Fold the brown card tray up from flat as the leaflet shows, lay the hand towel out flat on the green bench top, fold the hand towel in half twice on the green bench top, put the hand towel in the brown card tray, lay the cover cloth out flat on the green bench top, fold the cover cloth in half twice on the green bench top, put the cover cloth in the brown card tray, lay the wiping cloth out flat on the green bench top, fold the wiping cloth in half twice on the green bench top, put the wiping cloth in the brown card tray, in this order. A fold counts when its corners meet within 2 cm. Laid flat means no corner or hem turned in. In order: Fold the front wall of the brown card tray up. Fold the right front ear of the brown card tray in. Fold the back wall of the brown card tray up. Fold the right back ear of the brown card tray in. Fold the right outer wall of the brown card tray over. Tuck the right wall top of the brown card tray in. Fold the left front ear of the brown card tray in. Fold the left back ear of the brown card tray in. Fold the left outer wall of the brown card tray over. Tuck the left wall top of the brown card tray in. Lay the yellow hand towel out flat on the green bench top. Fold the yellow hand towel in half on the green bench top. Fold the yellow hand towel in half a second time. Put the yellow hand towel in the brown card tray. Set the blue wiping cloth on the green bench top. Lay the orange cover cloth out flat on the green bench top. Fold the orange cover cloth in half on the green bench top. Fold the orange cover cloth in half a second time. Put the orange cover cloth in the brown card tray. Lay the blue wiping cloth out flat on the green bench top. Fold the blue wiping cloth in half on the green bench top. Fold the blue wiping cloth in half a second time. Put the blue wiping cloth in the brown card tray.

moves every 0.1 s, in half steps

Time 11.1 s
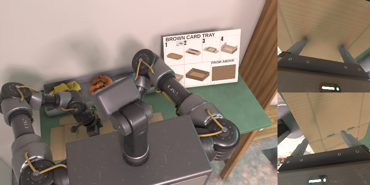C552 R490785398496597525486475596110e506682428 L448796417526597504486500599110e383692397

Re503498500 Le504496498
Re501498498 Le507496498
R500498500e503498497 Le508496497
R500498500e503498497 L498504499e507496498
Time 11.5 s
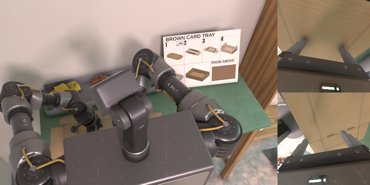C552 R490785398496597525486475596110e506682428 L448796417526597504486500599110e384690397

hold
R500500500500500500500
hold
hold
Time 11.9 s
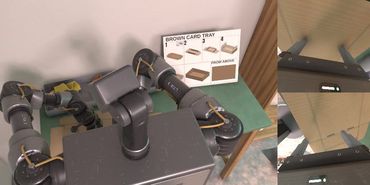C552 R490785398496597525486474596110e507681428 L448796417526597504486500599110e385690397

hold
R504504493 L500506500
R506508484503498500500 L500508500
R508514478504496501500e489536485 L501510498
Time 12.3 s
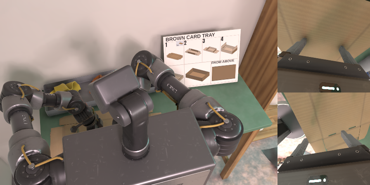C552 R491786396496596526486473595110e505683427 L448796417525597504486500599110e385690397

R508518478504496501500e496550486 L501512498
R510528485504498501500 L501514498
R511534494507500501500 L501516498
R509536502507500501500
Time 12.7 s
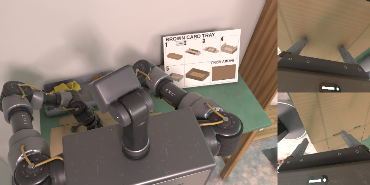C552 R493791393495595529485470594110e504692424 L448796417525597504486500599110e385690397

R505534507507500501500
R504528511
R501522511504500501500
R499512513
